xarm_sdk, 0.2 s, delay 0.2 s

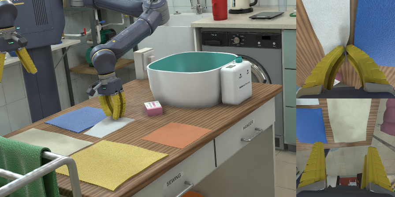R 592 -140 236, 0 0 -100, 37 -93 0, 110. L 581 206 8, 9 6 -99, -83 -54 -11, 1. Camera 2342 -215 634, -91 29 -30, 33 94 -10
right.set_servo_cartesian([592.3, -140.3, 236.5, -180.0, 0.0, 21.7])
right.set_gripper_position(849)
left.set_servo_cartesian([581.1, 205.7, 8.3, -173.7, 0.1, -57.0])
left.set_gripper_position(7)

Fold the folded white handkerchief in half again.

right.set_servo_cartesian([592.3, -140.2, 236.5, -180.0, 0.0, 21.6])
right.set_gripper_position(850)
left.set_servo_cartesian([581.5, 205.6, 10.8, -168.3, 0.3, -57.0])
left.set_gripper_position(8)
